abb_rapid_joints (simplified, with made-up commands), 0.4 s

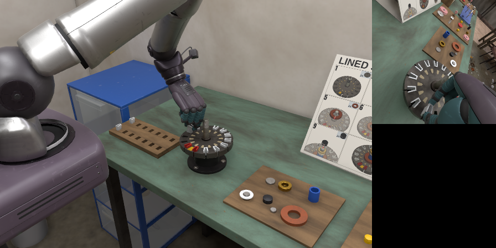R joints 22 66 53 97 101 -78 -23, 512 42 107, -1 16 -99, -4 -99 -16, 6, tips 17 31 125, 17 58 126, 7 45 62, -10 43 56, -22 42 51. Torso joints 826. Base. Camera -128 -538 592, 64 60 -48, 66 -75 -6
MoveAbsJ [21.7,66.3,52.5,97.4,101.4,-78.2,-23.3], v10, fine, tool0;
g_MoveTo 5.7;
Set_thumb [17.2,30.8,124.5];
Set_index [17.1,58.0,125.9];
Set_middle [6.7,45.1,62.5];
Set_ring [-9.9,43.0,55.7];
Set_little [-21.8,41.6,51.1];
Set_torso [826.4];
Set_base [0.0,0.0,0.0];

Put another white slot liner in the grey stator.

MoveAbsJ [13.1,68.5,48.2,93.5,100.3,-85.3,-19.3], v100, fine, tool0;
g_MoveTo 0.0;
Set_thumb [18.5,45.9,120.1];
Set_index [18.8,43.1,120.4];
Set_middle [6.7,45.1,62.4];
Set_ring [-10.1,42.8,55.6];
Set_little [-21.3,41.1,51.6];
